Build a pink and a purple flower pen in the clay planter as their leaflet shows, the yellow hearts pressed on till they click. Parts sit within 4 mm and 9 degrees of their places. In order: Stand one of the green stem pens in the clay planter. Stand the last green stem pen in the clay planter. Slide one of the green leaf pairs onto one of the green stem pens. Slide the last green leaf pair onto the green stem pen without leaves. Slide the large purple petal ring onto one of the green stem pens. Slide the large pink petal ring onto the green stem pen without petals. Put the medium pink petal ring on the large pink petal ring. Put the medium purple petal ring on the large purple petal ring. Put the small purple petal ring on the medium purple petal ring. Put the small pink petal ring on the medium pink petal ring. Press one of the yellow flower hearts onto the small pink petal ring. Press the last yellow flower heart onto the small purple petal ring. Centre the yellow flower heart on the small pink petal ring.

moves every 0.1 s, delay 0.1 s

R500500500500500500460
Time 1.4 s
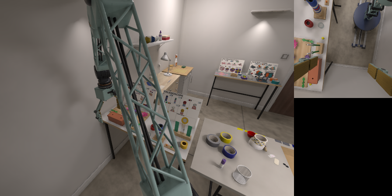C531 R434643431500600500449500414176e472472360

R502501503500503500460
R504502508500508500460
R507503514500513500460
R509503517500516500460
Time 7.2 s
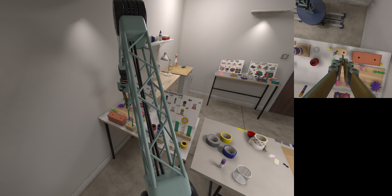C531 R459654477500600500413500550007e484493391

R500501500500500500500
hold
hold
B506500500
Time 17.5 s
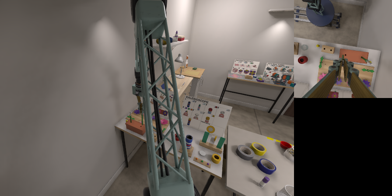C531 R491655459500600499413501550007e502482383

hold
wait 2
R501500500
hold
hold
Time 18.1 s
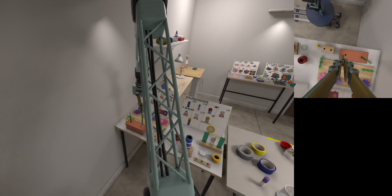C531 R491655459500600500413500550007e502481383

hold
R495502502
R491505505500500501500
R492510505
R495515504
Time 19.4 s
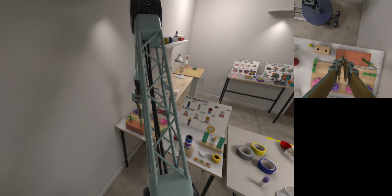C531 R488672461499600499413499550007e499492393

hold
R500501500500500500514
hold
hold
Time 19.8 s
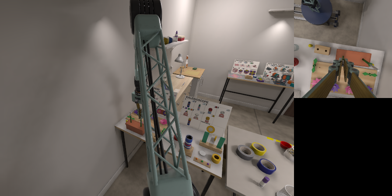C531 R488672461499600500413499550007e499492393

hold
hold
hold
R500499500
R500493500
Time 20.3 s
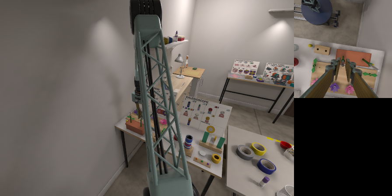C531 R488672461499600500413499550021e499492393

R500485500
R501471500
R503460501500501500504
R506453500
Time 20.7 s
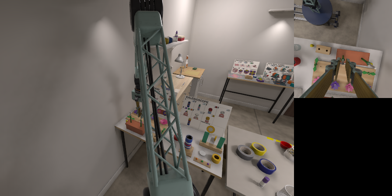C531 R488665461499600500413499550021e500488389

R511453500499501500500
R519459500499501500500
R527467500499502499500
R536485500
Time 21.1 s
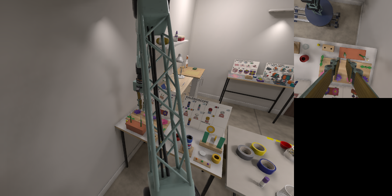C531 R493645461499600501414499551025e505477378

R543502499499501500500
R545518499499501500500
R543526499499502499500
R539532499
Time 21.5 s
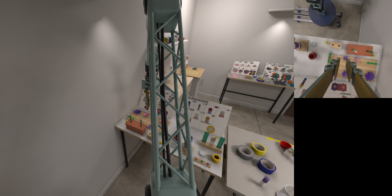C531 R510644461498600500415499553025e514476377

R537535500
R534538499501501499500
R530541499501502498500
R525544499501502498500
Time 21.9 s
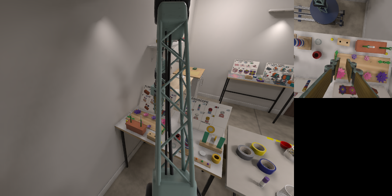C531 R527659460498600499416499554025e524484386

R521546500
R518548500501501499500
R513549500501502499500
R508547500
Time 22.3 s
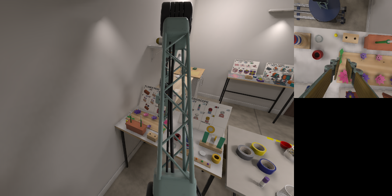C531 R537679460499600499417499556025e530496398

R505543500
R502532500501501499500
R500521499
R500509499
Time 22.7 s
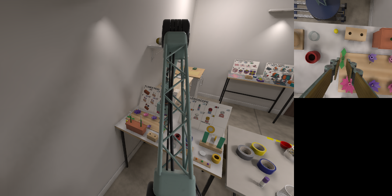C531 R539698460499600499418500558025e533508407

hold
hold
hold
R500505501
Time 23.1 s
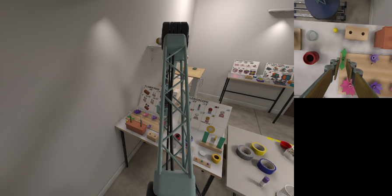C531 R539700460500600500419500558025e533509409

R500512500
R500520500
R500524500
R500521500
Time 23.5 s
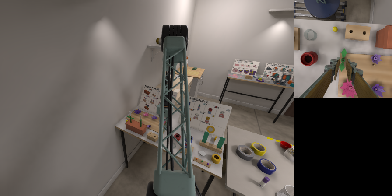C531 R539705460500600500419500558025e533513411

R500513500
hold
R500501500
hold
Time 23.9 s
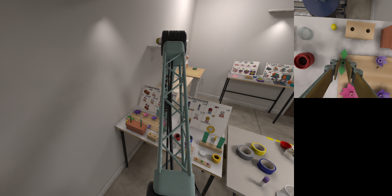C531 R539711460500600500419500558025e534518414

R500500500500500500475
hold
hold
hold
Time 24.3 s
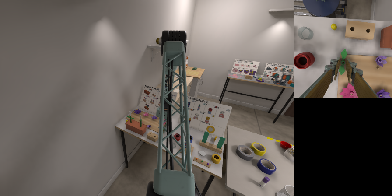C531 R539711460500600500419500558020e534518414

hold
hold
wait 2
R500493500
R499484500
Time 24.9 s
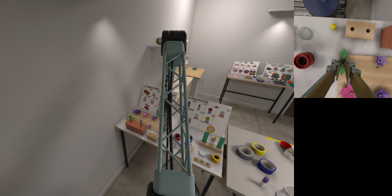C531 R539711460500600500419500558016e534518414

R497470500500499500500
R494459500
R488452500499498500500
R482453501499498500500
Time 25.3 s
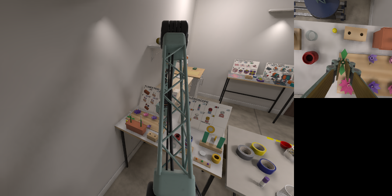C531 R537696460500600501418499557016e532508408

R475457502499498500500
R468459503499498500500
R463462503499497500500
R460467503
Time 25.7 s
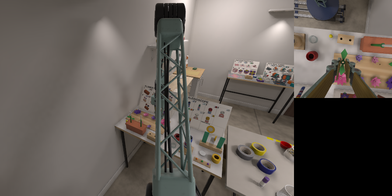C531 R526677461501600501416500554016e524495397

R457471503498498501500
R455474504499497501500
R454478504
R457481503499498502500
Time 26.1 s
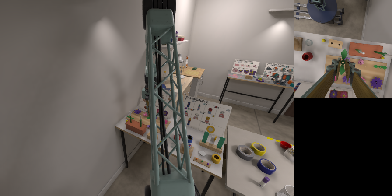C531 R507664463501600501414501551016e512487390

R468487502
R481492501500499502500
R491498501
hold
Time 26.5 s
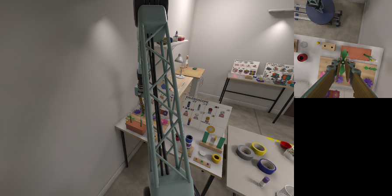C531 R495659463501600500413501550016e504485387

hold
hold
R493500498
R487502496
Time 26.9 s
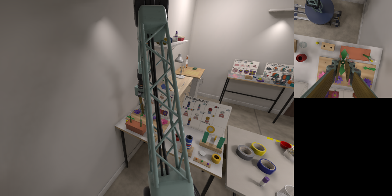C531 R494659463499600500413499550016e504485387

R486504496
R488506497
R493508498
R497510499
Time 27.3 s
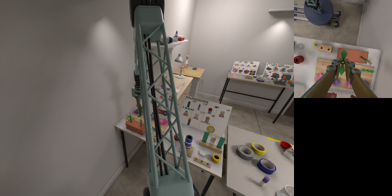C531 R489661462500600500413500550016e500485387

R499515500
R498519500
R497523500
R497524499
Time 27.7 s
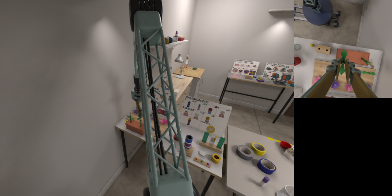C531 R488668461500600500413500550016e499489391

R498519500
R500512500
hold
R500501500
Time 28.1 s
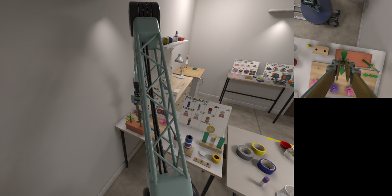C531 R487676461500600500413500550016e498494395

hold
hold
hold
R500500500500500500514
R500500500500500500511
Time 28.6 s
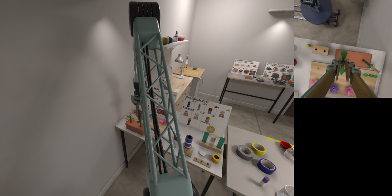C531 R487676461500600500413500550016e498494395

hold
hold
R500499500
R500493500500499500500
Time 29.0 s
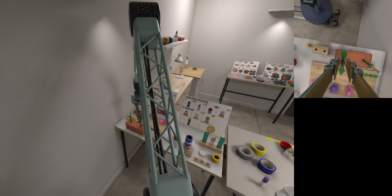C531 R487676461500600500413500550027e498494395

R500484500500497500500
R500475500500491500500
R499470501500485500500
R498467503499482500505
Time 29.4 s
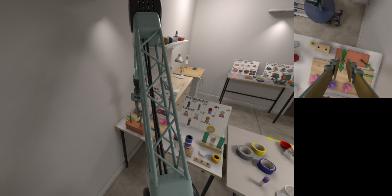C531 R487668461500600501409499541027e499490391

R498467504499482499500
R496468508499482499500
R494470510499481500497
R491474516500481500500
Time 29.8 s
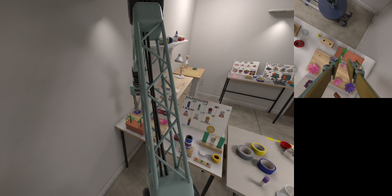C531 R486653464500600500401500514032e499483384

R487480520500482500500
R484491525499482500500
R483502528499482500500
R483511528500482500500
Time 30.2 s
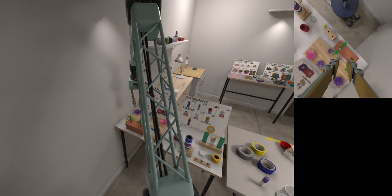C531 R480646473500600499401500485029e497484384

R483515526501481500500
R485518525501481501500
R486521524501482501500
R486522523502482501500
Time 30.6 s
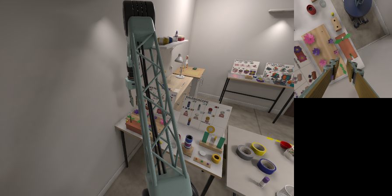C531 R473652484500600498409500458029e493493394

R485522523502481501500
R486523522502482501500
R486524522502482500500
R487524521502482500500
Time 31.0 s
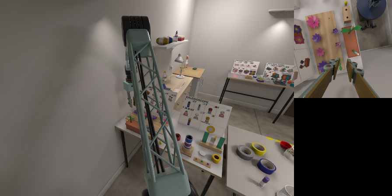C531 R467662494500600499425499434029e489504403

R487524520502482501500
R488526520502483501500
R488529520502486501500
R487537521
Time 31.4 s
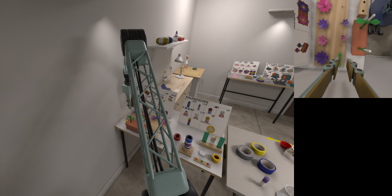C531 R462672503501600499445499416029e485517411

R487544520502498501500
R491549514
R496548507
R499537502
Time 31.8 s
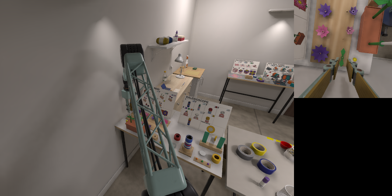C531 R458691510500600498449499414029e481533419

R499524500
R500510499
hold
hold
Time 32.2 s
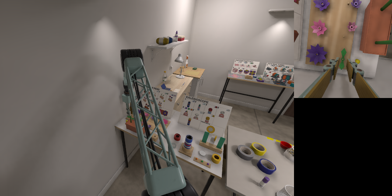C531 R457700510500600500449500414029e480540422

hold
R500506500
R500512500
R500520501
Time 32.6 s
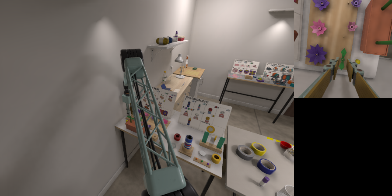C531 R457702510500600500449500414029e480540423

R500524501
R500521500
R500513500
R500504500
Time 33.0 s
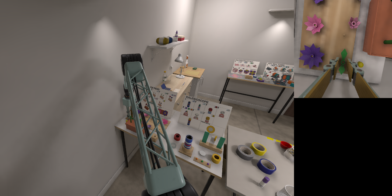C531 R457710510500600500449500414029e479547425

hold
hold
R500500500500500500471
hold
hold
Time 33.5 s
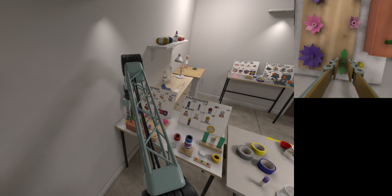C531 R457711511500600500449500414029e479548425

hold
hold
hold
R500493500500501500500
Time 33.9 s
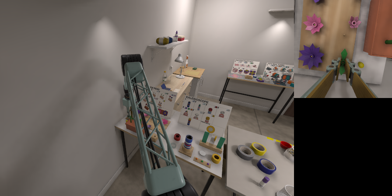C531 R457711511500600500449500414016e479548425

R500485500500504500500
R500477499500510500500
R500475499499515500500
R500474499499518499500
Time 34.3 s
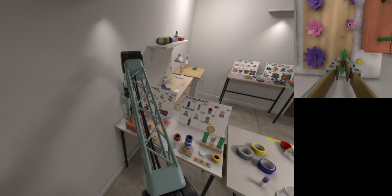C531 R457704510499600501440501420016e480543424

R500474499499519499500
R500474497499518500500
R501475497499518500500
R501474496499518500500
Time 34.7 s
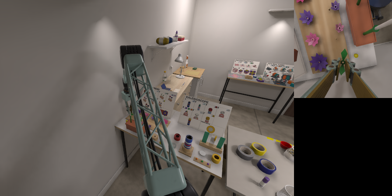C531 R457693509500600501420500441016e480535420

R501475495499519500500
R501474493499519500500
R501475492499518500500
R501476491499518500500
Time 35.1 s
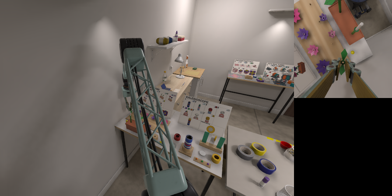C531 R458681507500600501406500466016e481526416

R501477490499518500500
R501477488499518500500
R502478485499518499500
R502479484499518499500
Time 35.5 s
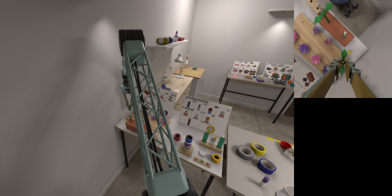C531 R458671502500600501400500494016e483517410

R502482482498518500500
R503484480498518500500
R503486479499518500500
R503488476499519500500
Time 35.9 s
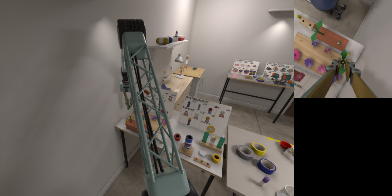C531 R459663494500600501403500522016e484507404

R503491476499518500500
R502494479498515500500
R501495484498512500500
R501498491498507499500
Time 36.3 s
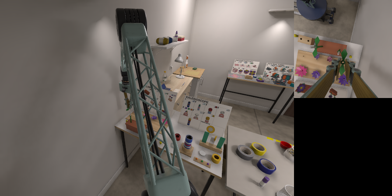C531 R460659484500600501411499546016e485499397

hold
hold
hold
R502500494
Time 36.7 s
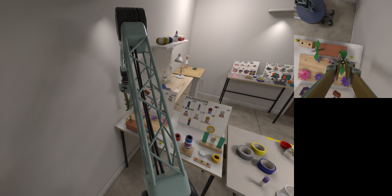C531 R461659482500600500413501550016e484498396

R504502487
R504504486
R504506488
R502508493
